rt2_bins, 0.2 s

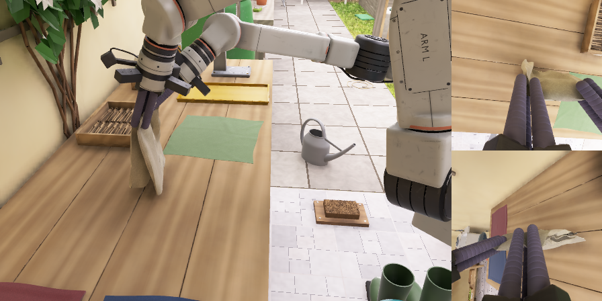R 634 443 1062, 12 83 -55, 97 -22 -13, 9. L 564 504 1059, 27 24 -93, 89 -42 15, 9. Camera -115 807 1417, 67 -53 -51, -62 -78 -1

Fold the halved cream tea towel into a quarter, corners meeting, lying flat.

0 128 128 128 128 128 128 246 128 128 128 128 128 128 245
